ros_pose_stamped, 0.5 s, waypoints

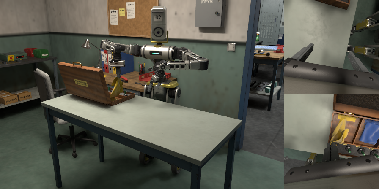R 440 -166 221, 1 6 -100, 23 -97 -5, 2. L 359 107 133, -6 -39 -92, -99 16 -1, 110. Base. Camera 2037 950 680, -83 -47 -30, -49 87 -1
right_pose: {position: {x: 0.4398, y: -0.1655, z: 0.2209}, orientation: {x: -0.993, y: -0.116, z: -0.011, w: 0.028}}
right_gripper: {position: 0.0017}
left_pose: {position: {x: 0.3592, y: 0.1072, z: 0.1333}, orientation: {x: 0.634, y: -0.746, z: 0.133, w: 0.153}}
left_gripper: {position: 0.1097}
base: {forward: 0.0000, left: 0.0000, turn_left: 0.000}

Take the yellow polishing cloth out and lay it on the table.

right_pose: {position: {x: 0.4217, y: -0.1291, z: 0.3111}, orientation: {x: -0.912, y: -0.401, z: -0.051, w: 0.074}}
right_gripper: {position: 0.0000}
left_pose: {position: {x: 0.3900, y: 0.1143, z: 0.1763}, orientation: {x: 0.615, y: -0.719, z: 0.211, w: 0.244}}
left_gripper: {position: 0.1100}
